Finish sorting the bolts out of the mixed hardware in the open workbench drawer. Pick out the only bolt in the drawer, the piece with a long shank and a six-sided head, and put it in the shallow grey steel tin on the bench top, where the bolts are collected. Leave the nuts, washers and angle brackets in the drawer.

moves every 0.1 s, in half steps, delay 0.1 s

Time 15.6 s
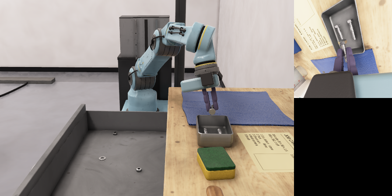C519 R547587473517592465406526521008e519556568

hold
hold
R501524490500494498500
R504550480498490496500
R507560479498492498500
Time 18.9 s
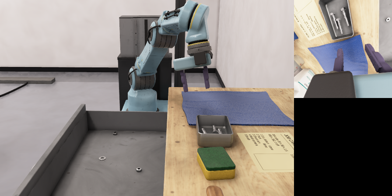C519 R542574483516595473403521516050e516549573

hold
hold
hold
hold
hold
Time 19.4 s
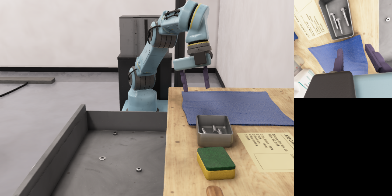C519 R542574483516595473403521516050e516549573

done
